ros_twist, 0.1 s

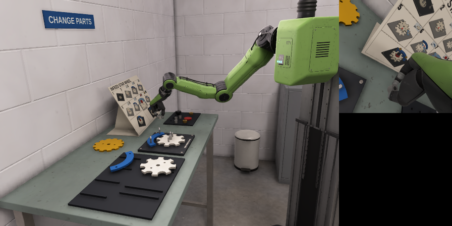R 534 -454 91, -22 -10 -97, 70 -71 -8, 4, tips 15 33 124, 16 60 125, 7 44 67, -10 41 58. Base. Camera 805 878 512, -23 -93 -29, -97 25 -5

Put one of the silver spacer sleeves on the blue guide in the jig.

twist: {linear: {x: 0.084, y: 0.170, z: -0.001}, angular: {x: 0.08, y: -0.02, z: 0.65}}
gripper: {position: 0.000}
thumb: {thumb_x: 0.000, thumb_y: 0.000, thumb_z: 0.000}
index: {index_x: 0.000, index_y: 0.000, index_z: 0.000}
middle: {middle_x: 0.000, middle_y: 0.001, middle_z: -0.016}
ring: {ring_x: 0.000, ring_y: 0.000, ring_z: 0.000}
cmd_vel: {linear: {x: 0.000, y: 0.000}, angular: {z: 0.00}}
